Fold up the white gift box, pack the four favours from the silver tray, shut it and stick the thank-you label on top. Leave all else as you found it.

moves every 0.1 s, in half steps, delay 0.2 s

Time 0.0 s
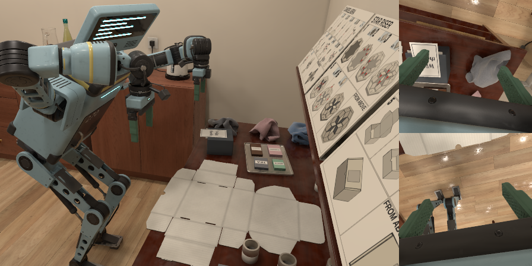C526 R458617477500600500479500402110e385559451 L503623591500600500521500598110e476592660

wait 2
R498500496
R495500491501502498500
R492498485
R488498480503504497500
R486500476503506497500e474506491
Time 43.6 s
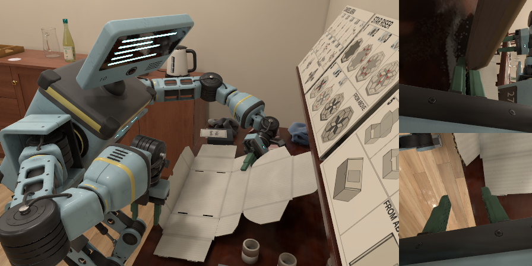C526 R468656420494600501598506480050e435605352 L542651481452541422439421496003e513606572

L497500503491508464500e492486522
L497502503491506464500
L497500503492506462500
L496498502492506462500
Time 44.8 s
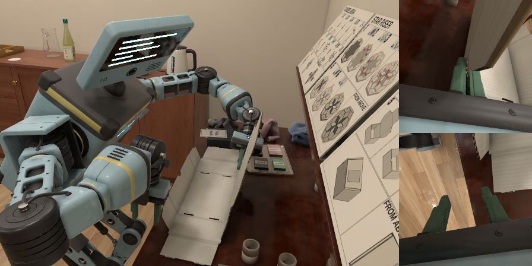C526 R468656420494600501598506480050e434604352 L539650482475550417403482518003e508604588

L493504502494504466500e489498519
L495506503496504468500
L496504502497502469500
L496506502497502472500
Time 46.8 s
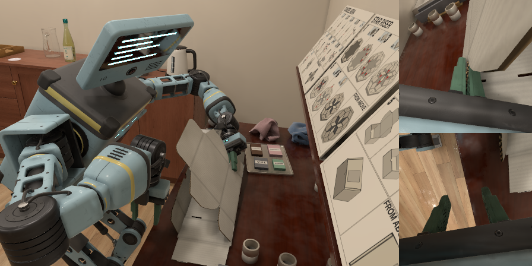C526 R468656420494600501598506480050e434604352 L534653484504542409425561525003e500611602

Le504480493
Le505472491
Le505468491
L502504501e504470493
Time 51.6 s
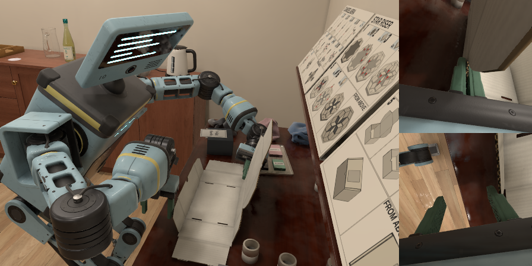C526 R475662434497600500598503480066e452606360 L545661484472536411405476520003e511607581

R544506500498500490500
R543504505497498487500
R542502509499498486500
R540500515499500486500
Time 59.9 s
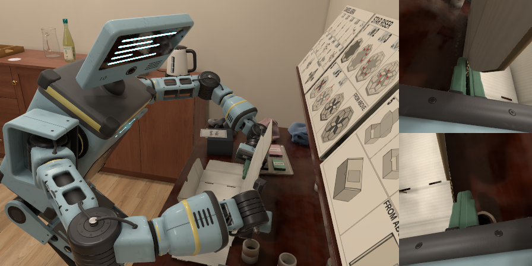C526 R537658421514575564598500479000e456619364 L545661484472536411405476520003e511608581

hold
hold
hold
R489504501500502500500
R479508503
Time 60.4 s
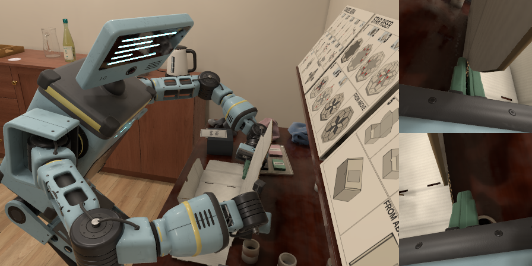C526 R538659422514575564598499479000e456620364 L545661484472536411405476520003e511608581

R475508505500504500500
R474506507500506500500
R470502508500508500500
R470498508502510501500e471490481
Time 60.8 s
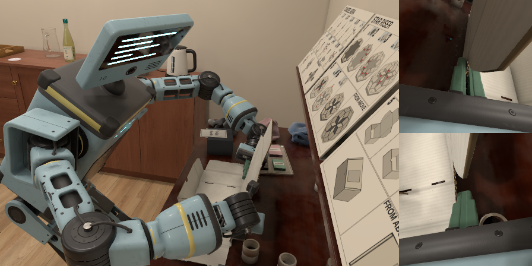C526 R533661423516575564597499476000e453621362 L545661484471536411405476521003e511608581

R468494513502512501500
R469492518503514500500
R471494525503518500500
R477494530504522498500
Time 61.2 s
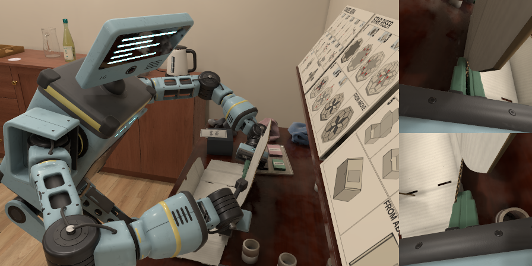C526 R527660426521575563595500468000e447619358 L545661484470536412405476522003e511607581

R482492537504526498500
R485492542504530498500
R491494542504534498500
R498496540504534498500
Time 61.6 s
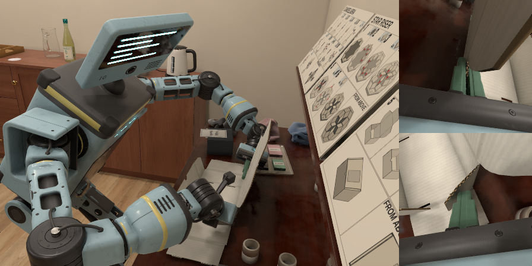C526 R522658432533573560587499452000e442618355 L545661484470536411405476522003e511607580

R505500538504534498500e519492508
R510502537503532500500
R514502533500530500500
R518502528500528500500
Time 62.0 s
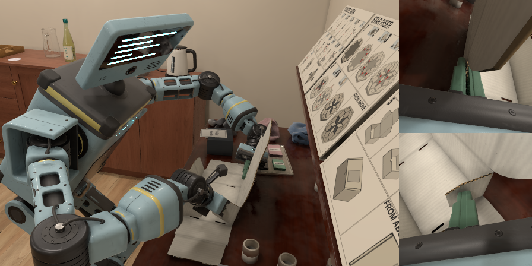C526 R522658441549571551573499431000e443617355 L545661484471536411405476521003e511608581

R520502522501526498500
R520502519501526498500
R518504515500524500500
R518504513502520501500
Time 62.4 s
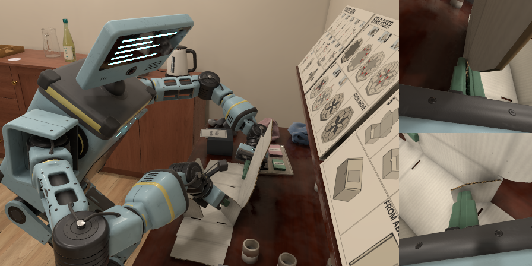C526 R526658446558571540557499418000e450618359 L545661484471536411405475521003e511608581

R512504507500512500500
R504502501500504500500
R500500500
hold
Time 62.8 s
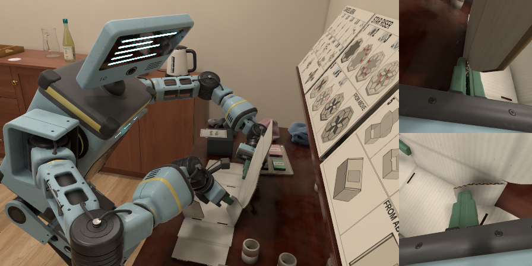C526 R529659449563571533547499412000e456621363 L545661484471536411405475520003e511608581

R500500500
R494498495499494502500
R486496491497486503500
R484496484497480503500
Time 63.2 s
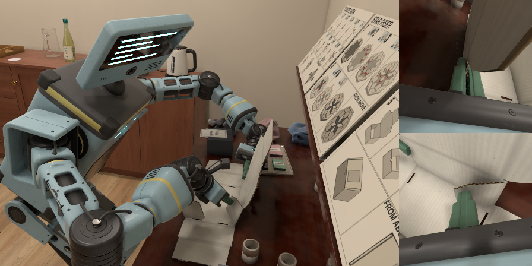C526 R529659449562571533547500412000e455621363 L545661484472536411405475520003e511608581

R484498482496478505500
R484500476496476505500e473478483
R482500472495474506500
R484500466495472506500
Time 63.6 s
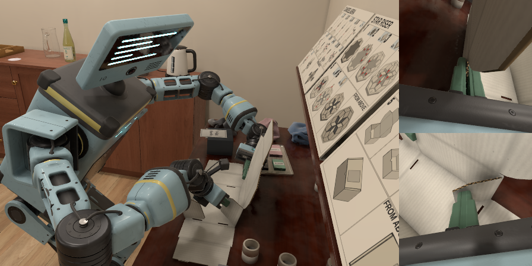C526 R526658446556573539558499419000e451618360 L545661484472536411405475520003e511608581

R488500461495470506500
R495498459495468506500
R498498459493468505500
R491498461493468505500
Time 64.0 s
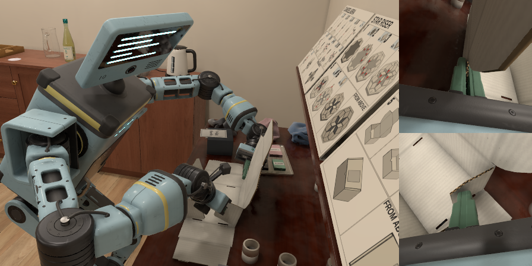C526 R522658439544577547573499432000e445614356 L545661484472536411405476520003e511607581

R483494467493468505500
R475490474492468504500
R470488480492470504500
R469486482493474502500
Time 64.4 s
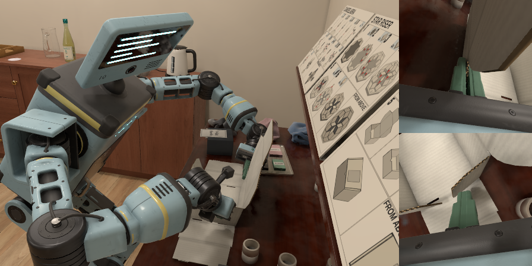C526 R519657430527581552589500454000e443614355 L545661484472536411405476520003e511607581

R470490483493478502500
R474492484495480503500
R477492484496480502500
R486496488497488500500
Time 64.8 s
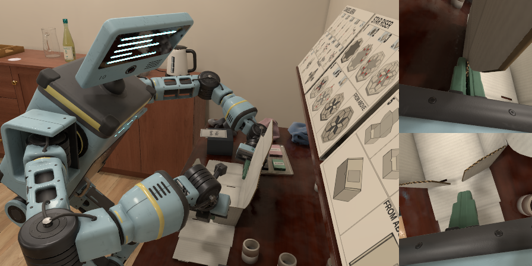C526 R513655426518583552595499470000e440613354 L545661484472536411405476520003e511607581

R494500495499496502500
hold
hold
R489486485497500500540e487486494 L500502500
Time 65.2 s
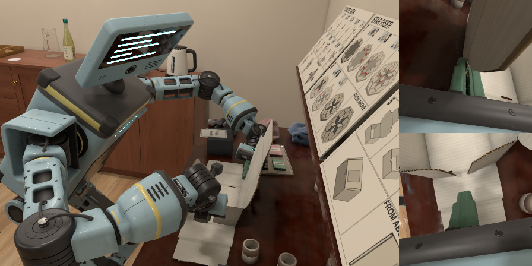C526 R510653424512585552598500478000e439612353 L545661484472536411405476520003e511607581

R476472469497500500540 L499498502499500502500
R468468460497500500540 L500494503
R463472456496500502540 L502492501496500502500
R460482448496500502540 L502490501496500502500
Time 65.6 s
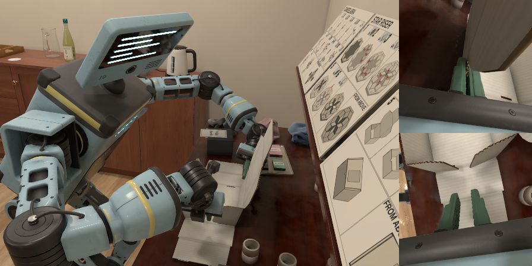C526 R507650420512585551598499478026e436610352 L545661484471535411405475520003e511607581

R455494442496500502540 L502490501496500502500
R450504435496500502540 L500488500496500502500
R450514432496500502533 L500488500495500503500
R461526447 L499490502495500503500
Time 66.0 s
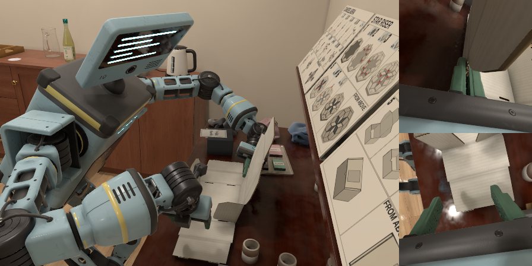C526 R498647408511587548598499478084e425609349 L545659484471533410406474521003e511608582

R474538463497498500500 L500490503495500503500
R487550481 L502492501
R495558493 L502492501497500503500
R497556497 L502492501496500505500
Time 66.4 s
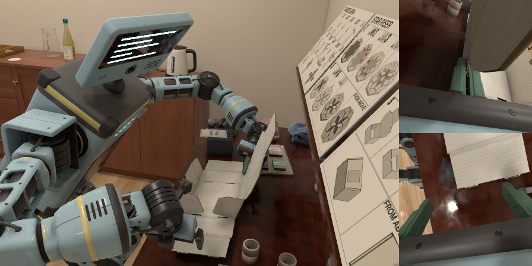C526 R490653398511588546598499479110e413611347 L545657485470530409406473522003e510608582

R497548497 L502492501
R497540497 L502494501496500502500
R497534497 L502492501
R498520499
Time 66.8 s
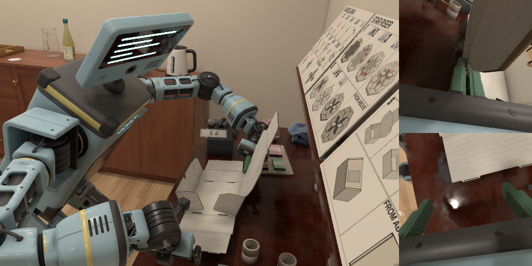C526 R490663397510588546598500479110e411613347 L546656485470528409407471522003e510608582

hold
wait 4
R500498500
hold
hold
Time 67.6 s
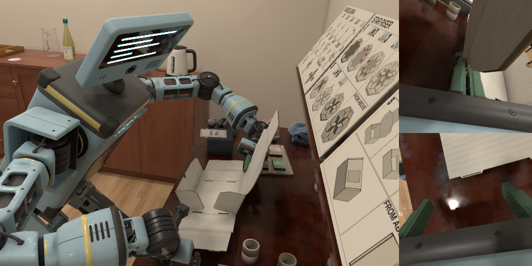C526 R489668397510588546598500479110e411614347 L546655485469527409407471523003e510608583

hold
R502504510
R503506521503500500500
R504508529e513496500
R506508531503500500500 Le503494497
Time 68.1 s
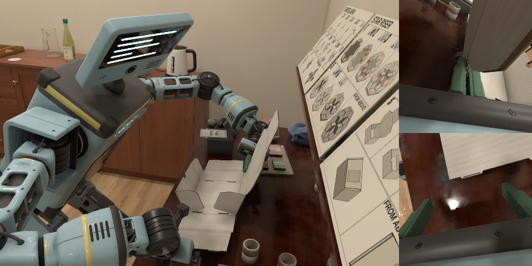C526 R489668397510588546598499479110e411614347 L546655485469527409407471523003e510608583

R507506529504500498500
R507506526
R506498521 L501500498
R503492518 L501506498501500498500
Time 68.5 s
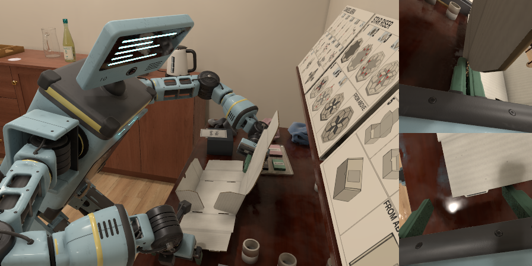C526 R490670404511587548598500479110e414615347 L546655485469527409407471522003e511608582

R504484517 L500510497503500497500
R504482517e510490501 L498512496503498497500
R504480517500500497500 L495518496504498495500
R503478515 L495520496505500494500
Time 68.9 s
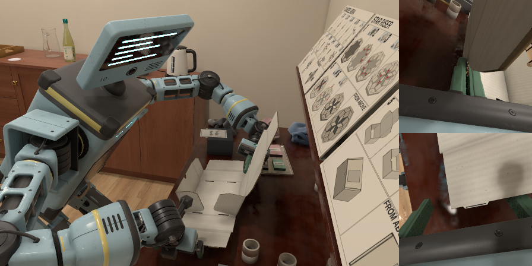C526 R492668408511587549598499479110e417615347 L546656485470529409407472522003e511607582

R503476515498500496500 L498518496505500494500
R504474517499500494500 L500516497505500497500
R505474522498498493500 L500514497505500497500
R505474525499498492500 L500510497505500497500
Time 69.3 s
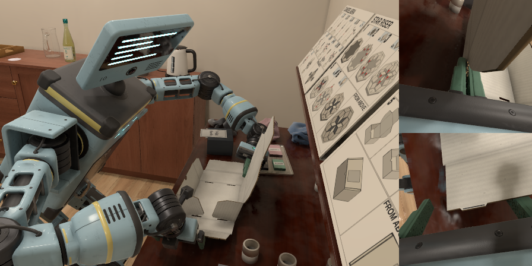C526 R492663411513587548598497478110e418613347 L545659484471532410406475521003e511608581

R504474527498500490500 L500504497
R504478527495500488500
R504480532492500485500 L500504500501498498500
R506480534487502481500
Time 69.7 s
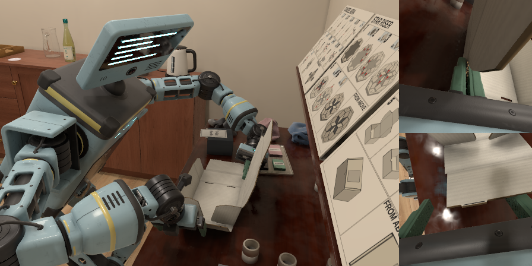C526 R493658416518586547597491479110e419612347 L545661484471535411405475521003e511607580

R506482534484502482500
R506484534483502483500
R505488535482504485500
R505490535480506486500
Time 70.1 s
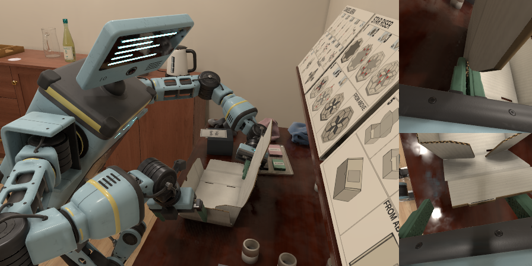C526 R494654423529587539595477479110e423611348 L545661484471535411405475521003e511607581

R506490534479506488500e557482519 L500504500500498497500
R506490534481504489500 L500504500499498494500
R506494534482504490500 L497504500499500492500
R506498531485506493500 L496502499501500490500
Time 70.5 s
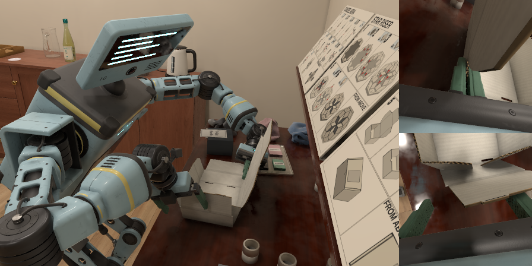C526 R495651430540588525591465479110e433608351 L545661484472535411405476521003e511607581

R507496529484506494500 L494502501499500489500
R505498528485506496500e560480534 L493502502496498486500
R505500525487504497500 L493502502496498486500
R505502522490504499500 L494502501499500486500
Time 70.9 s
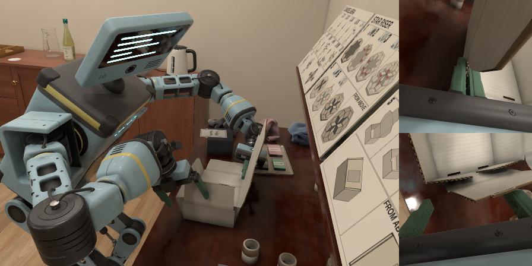C526 R497650437546588512588457480110e447605357 L544661484474537411404483521003e510606582

R509502520492504501500 L494504501497500487500
R509504520490504502500 L497504500498500490500
R509502520490504502500 L497504500499500492500
R507502519493502502500 L497504500499500494500
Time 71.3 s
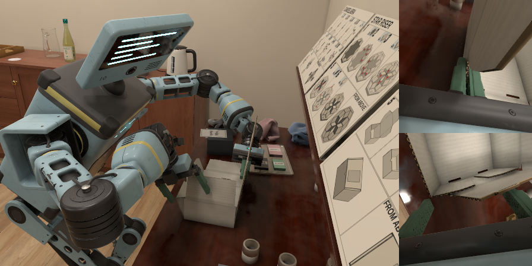C526 R498650442547588503587454481110e457602364 L543661484478537410402493521003e509607586

R505502512
R501502506499500502500
hold
hold
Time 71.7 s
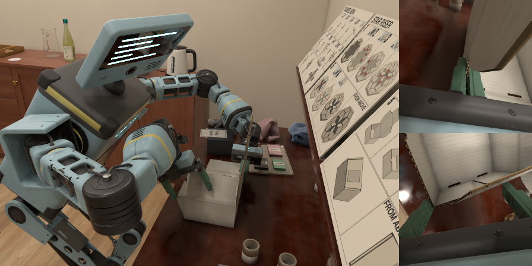C526 R499651445547588497587454481110e463601370 L543661484479537409402496521003e509607587

R505502504
R509502508498500499500
R511502509
R511502509497500500500
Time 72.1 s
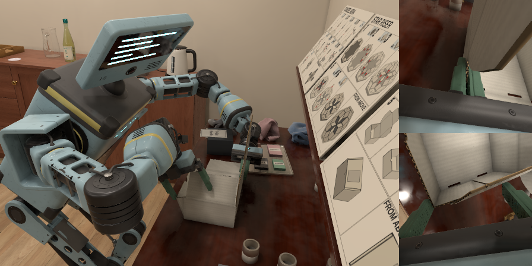C526 R499650446546589497587454481110e464601371 L543661484479537410402497521003e509607587

R512502507497500503500
R514504509
R515504507499500504500
R515508507498500506500
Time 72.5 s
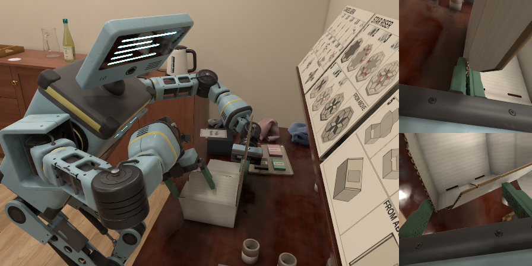C526 R502650447547588494586453481110e466600374 L543661484479537410402497521003e509607587

R516508508498500509500 L500504500498500499500
R514508512500500513500
R513508513501500514500
R513510513501500514500
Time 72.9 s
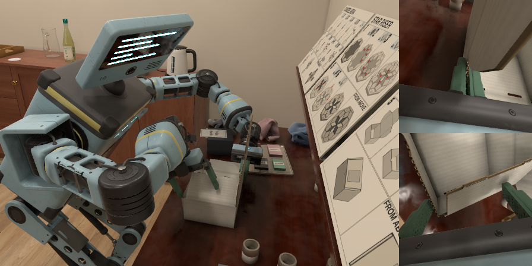C526 R505651449543590492588456481110e469600376 L543661484479537410402497521003e509607587

R510512513503500515500
R507514514503500515500
R507514514503500515500
R507514514504498514500
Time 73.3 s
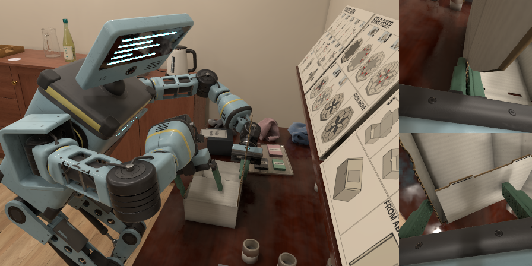C526 R507653451533594493592466480110e472601380 L543661484480537410402497521003e509607587

R505512512503498513500
R504510508503500513500
R504508508504500511500e505500507
R503510505502500510500
